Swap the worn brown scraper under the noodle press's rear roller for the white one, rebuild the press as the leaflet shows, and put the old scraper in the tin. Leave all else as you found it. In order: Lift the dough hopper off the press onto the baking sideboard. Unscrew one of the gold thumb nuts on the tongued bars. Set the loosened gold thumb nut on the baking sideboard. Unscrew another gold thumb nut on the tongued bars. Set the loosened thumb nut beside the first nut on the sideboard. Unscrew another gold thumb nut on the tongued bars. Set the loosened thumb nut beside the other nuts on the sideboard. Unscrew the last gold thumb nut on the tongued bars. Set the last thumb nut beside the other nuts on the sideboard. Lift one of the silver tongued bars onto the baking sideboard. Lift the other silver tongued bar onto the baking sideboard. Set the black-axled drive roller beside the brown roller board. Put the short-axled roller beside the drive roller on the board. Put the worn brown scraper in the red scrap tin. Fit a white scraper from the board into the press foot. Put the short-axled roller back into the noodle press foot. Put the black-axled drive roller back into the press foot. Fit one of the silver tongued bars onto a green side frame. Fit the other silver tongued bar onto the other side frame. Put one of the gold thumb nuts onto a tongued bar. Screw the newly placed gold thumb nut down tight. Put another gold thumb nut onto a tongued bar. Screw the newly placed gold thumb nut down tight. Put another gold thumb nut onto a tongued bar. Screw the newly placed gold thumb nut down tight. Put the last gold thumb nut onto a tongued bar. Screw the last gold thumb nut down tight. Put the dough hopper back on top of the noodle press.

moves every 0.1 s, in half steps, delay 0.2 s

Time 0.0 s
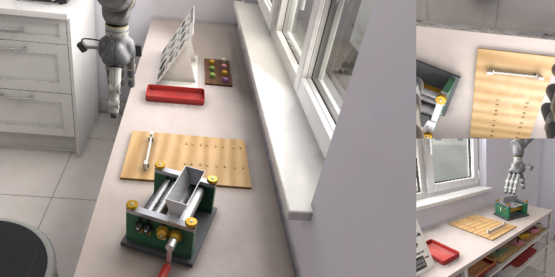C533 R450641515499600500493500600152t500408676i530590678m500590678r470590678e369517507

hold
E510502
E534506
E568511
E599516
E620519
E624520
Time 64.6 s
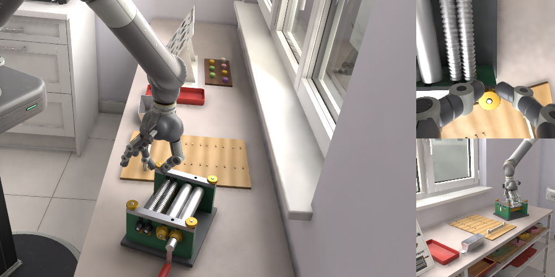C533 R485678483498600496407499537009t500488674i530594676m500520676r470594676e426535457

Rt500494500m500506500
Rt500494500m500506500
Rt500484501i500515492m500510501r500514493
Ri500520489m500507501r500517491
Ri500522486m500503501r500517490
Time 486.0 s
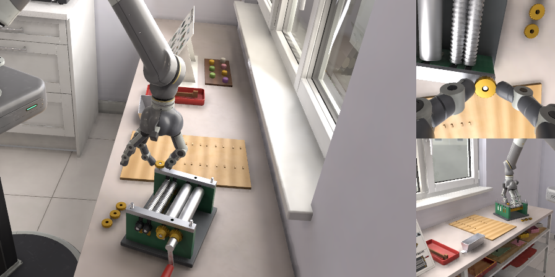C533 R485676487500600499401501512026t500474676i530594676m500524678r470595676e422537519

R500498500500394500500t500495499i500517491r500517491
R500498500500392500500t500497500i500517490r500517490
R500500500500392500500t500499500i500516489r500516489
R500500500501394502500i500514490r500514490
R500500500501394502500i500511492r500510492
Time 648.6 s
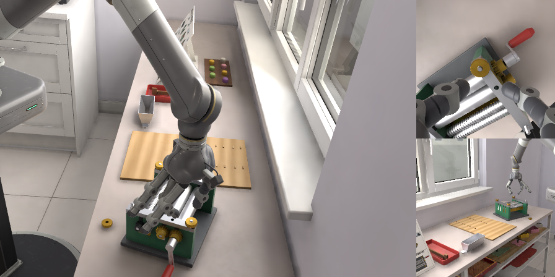C533 R503668436501600499438500422040t500468675i530624657m500531678r470625657e438542483

R463498516502402499500
R461498517500400500500
R460498519501398502500
R460498519501398502500
R459498517500400500500
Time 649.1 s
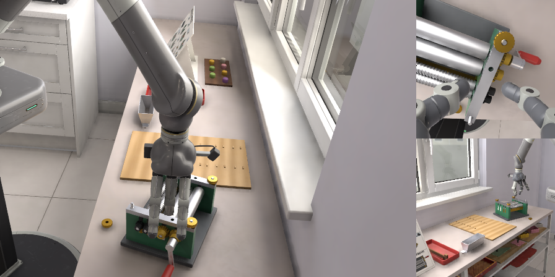C533 R493668441501600500521500402040t500468675i530624657m500531678r470625657e428533475

R457500518500400500500
R457500518501400502500
R461500517501400502500
R464500518501400502500
R464500518500402500500
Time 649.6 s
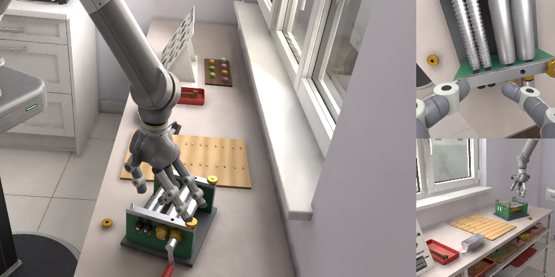C533 R480668446500600500596500473040t500468675i530624657m500531678r470625657e418526469

R462500519500404500500
R459500517501402502500
R458504520501400502500
R456506520501398502500
R454506521501398502500
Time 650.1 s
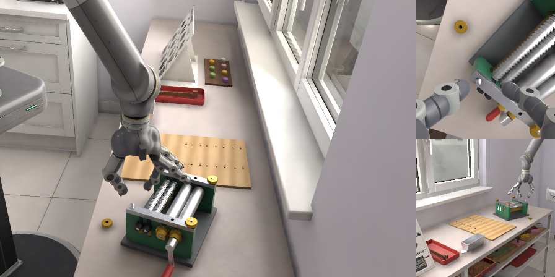C533 R470668450500600500583500556040t500468675i530624657m500531678r470625657e409522464

R454506521502400499500
R454508521502400499500
R459510517501400502500
R465512516501404502500
R471514514500408500500
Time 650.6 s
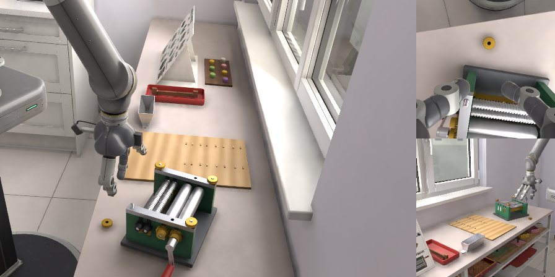C533 R457670456499600500489500599040t500468675i530624657m500531678r470625657e402519460

R476514511500410500500
R485522506500412500500
R494536502500416500500
R500560500500424500500
R500586500500434500500e575550469
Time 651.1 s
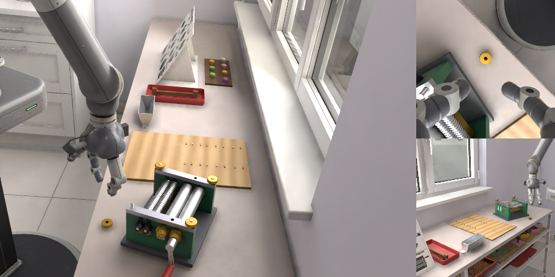C533 R453678457500600499418500557040t500468675i530624657m500531678r470625657e403522453

R500596500500454500500
R500592500500478500500
R498572501499492498500
R498546501
R500522500
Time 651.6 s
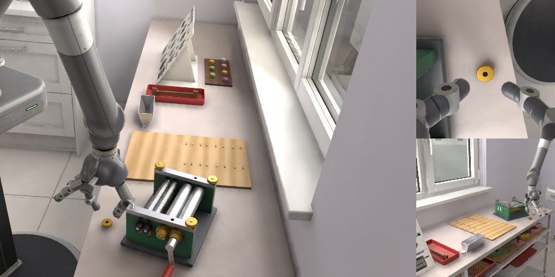C533 R453700457500600500404499529040t500468675i530624657m500531678r470625657e423536449

hold
hold
R500500500
hold
R500508500t500502500m500497499r500499501
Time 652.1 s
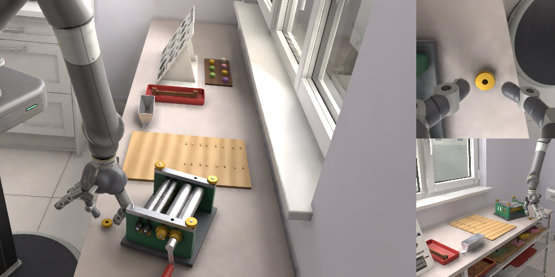C533 R453703458500600500404500529040t500468675i530624657m500531678r470625657e427538451

R501520498t500506499i500495504m500489498r500496504
R502520499t500503500i500499501m500495499r500499501
Rt500498501i500501499m500502501r500501499
hold
hold
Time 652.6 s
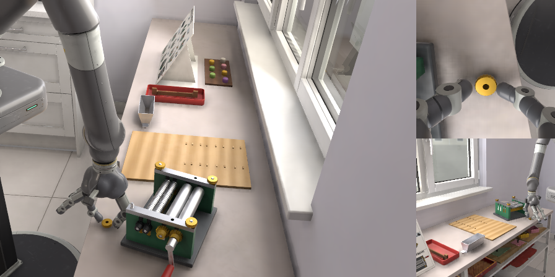C533 R453706457500600500404500530033t500470676i530623658m500527677r470623659e430541452

hold
R500502500m500501500
hold
R500504500
R500506500
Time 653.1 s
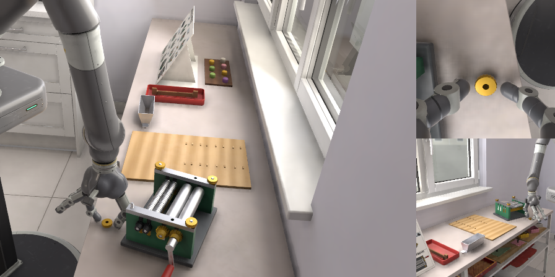C533 R453706457500600500404500530039t500468676i530624657m500530678r470623659e430541452

hold
R500504500
R500504500
R500506500
R500500500
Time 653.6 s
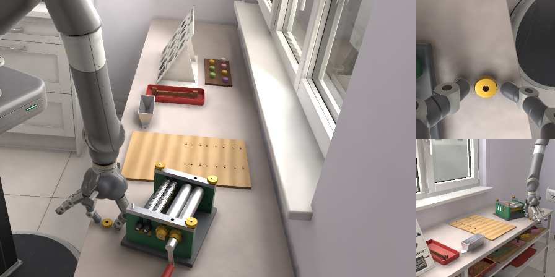C533 R453708457501600499404501530038t500468676i530624657m500530678r470623659e431542453

hold
hold
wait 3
Rt500506500m500496501
hold
Rm500495500
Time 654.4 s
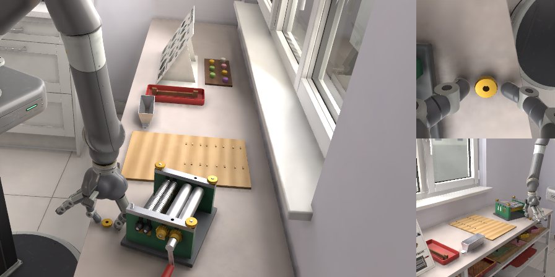C533 R453707457500600500404501530038t500468676i530624657m500529678r470623659e431542453

Rt500506500m500494500
Rt500506500m500494500
Rm500494500
Rt500502499m500497499
Rt500505498i500497503m500491497r500500499
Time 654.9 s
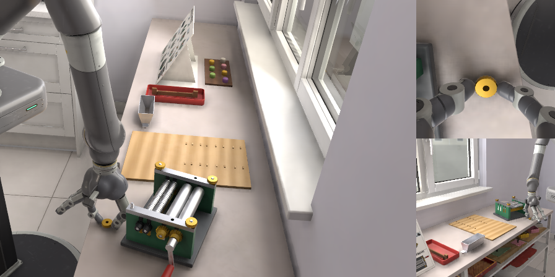C533 R453707458500600500404500530025t500475676i530624657m500524679r470623659e431541452

Rt500508497i500494505m500486495r500496503
R500496500t500510496i500493506m500484494r500492506
R500490500t500511496i500492506r500493506
R499488498i500492506r500495503
Rt500510497i500492506r500498501
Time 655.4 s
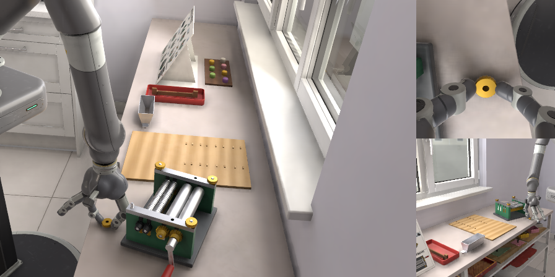C533 R453706457500600500404500530023t500476676i530616663m500522678r470611668e430541452

R500498500i500492505r500497502
Ri500492505r500493504
Ri500492505
R500492500i500492505r500496502
R500482500i500492504r500496502
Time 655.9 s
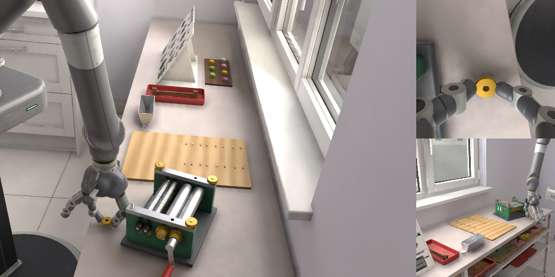C533 R453706457500600500404500530023t500476676i530606671m500522678r470604672e429540451

R500466500499500502500i500493504r500496502
R500444500
R500430500i500496502r500496502
R500428500
R503428497502502499500
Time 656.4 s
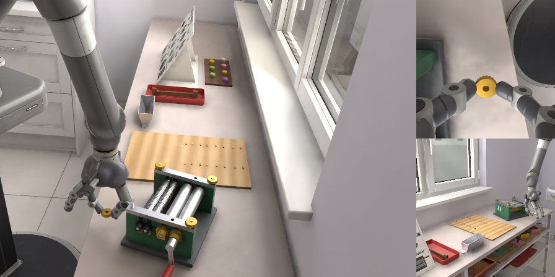C533 R453694457499600499404500530023t500476676i530597676m500522678r470599675e418532449

R511426495502508499500r500498501
R518430489501514502500
R526440482501518502500
R538454471502522499500
R549466458502528499500
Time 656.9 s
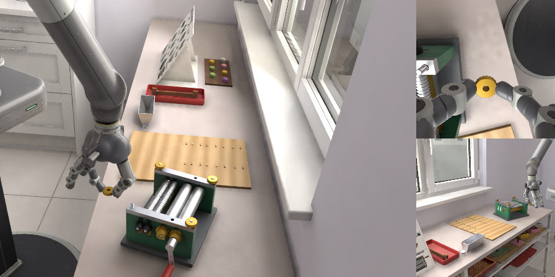C533 R457674455499600499408500539023t500476676i530595676m500522678r470597676e402523449

R556476454500530500500
R557486459500524500500
R546500471500514500500
R525516485
R511518495
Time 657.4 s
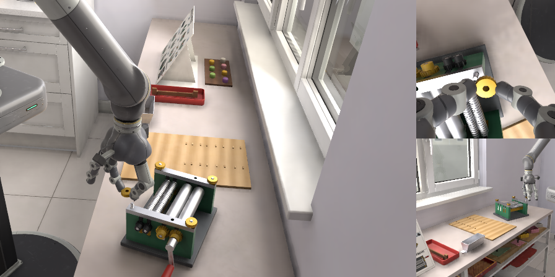C533 R471669445499600500419499558023t500476676i530595676m500522678r470596676e405526445

hold
R500500500
hold
hold
R498502501
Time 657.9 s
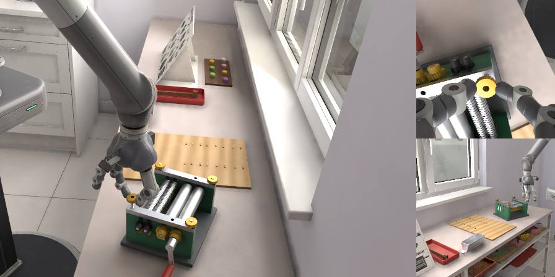C533 R472671444499600499419500558023t500476676i530595676m500522678r470596676e407528444

hold
R498504499
R498506499
R498506501
R500506500
R500506500
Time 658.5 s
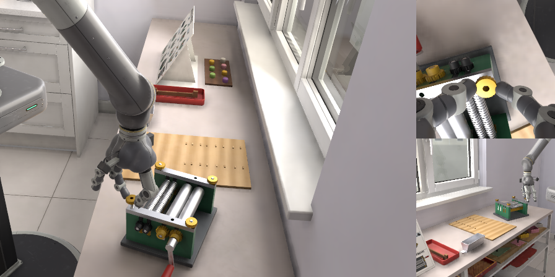C533 R472673444499600499419500558023t500476676i530595676m500522678r470596676e407528444

R500506500
R498508501
R498508501
R500506500
R500504500
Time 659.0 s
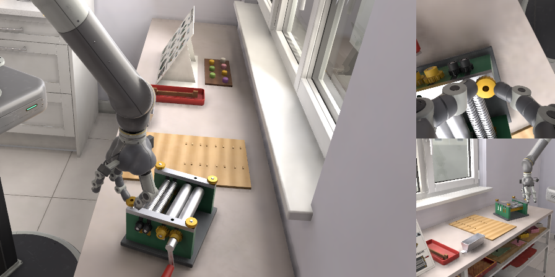C533 R472675444499600499419500558019t500478675i530595676m500520677r470596676e409529443

R500506500
R500506500
R500500500
hold
hold
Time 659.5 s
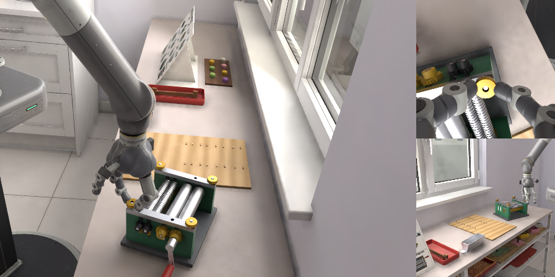C533 R472676444499600499419500558019t500478675i530595676m500520677r470596676e409530443

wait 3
R498500499500508500500
R498500499500546500500
R498500499500584500500
R498500499500602500500
R498500499500606500500
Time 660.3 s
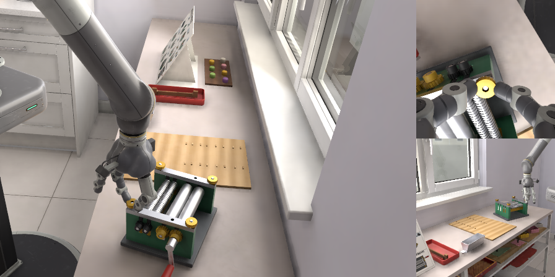C533 R472676444499600500442500582019t500478675i530595676m500520677r470596676e410529445

R498500499500604500500
R498500499498604501500
R498500501498606501500
R498500501500606500500
R498500501500604500500
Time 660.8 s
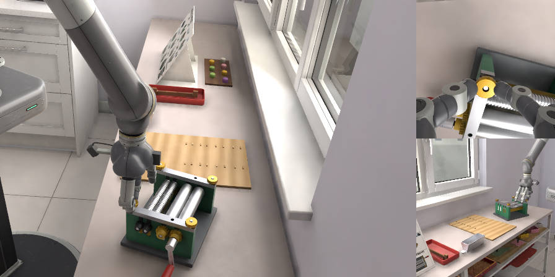C533 R471676444499600500529501596019t500478675i530595676m500521677r470596676e413527454

R498500501500604500500
R498500501500604500500
R498500501500604500500
R498500501500604500500
R498500501500600500500
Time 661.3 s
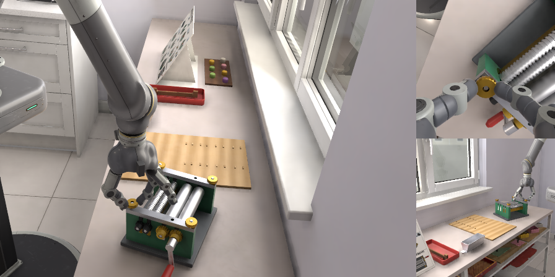C533 R471676445500600500596500527019t500478675i530595676m500521677r470596676e416526463

R498500501500576500500
R500502500500552500500
R500502500500564500500
R500500500500586500500
R500500500500596500500
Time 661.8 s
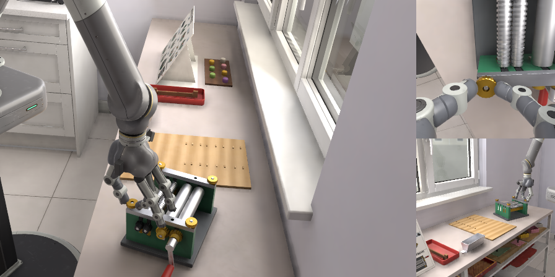C533 R471676445500600501588500452019t500478675i530595676m500521677r470596676e419527469

R500502500500598500500e515506539
R500502500500598500500
R500500500498598501500
R500500500498598501500
R500502500500598500500
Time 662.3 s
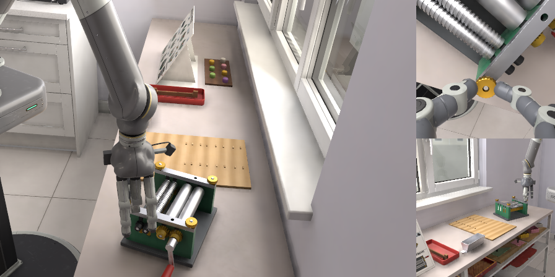C533 R472676445500600500504500400019t500478675i530595676m500521677r470596676e422528479

R499502498500598500500
R499500498500598500500
R499500498498600501500
R499502498498598501500
R499502498500598500500
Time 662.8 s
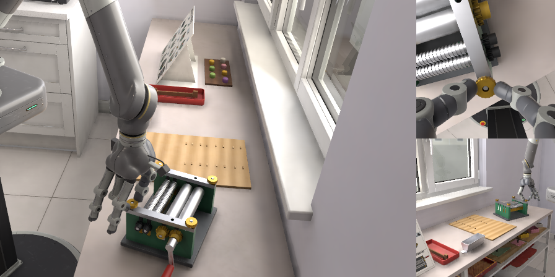C533 R472676445500600500427500432020t500477676i530595676m500520677r470596676e426531490

R499500498500598500500
R499500498498598501500
R499500498498592501500
R499500498500556500500
hold
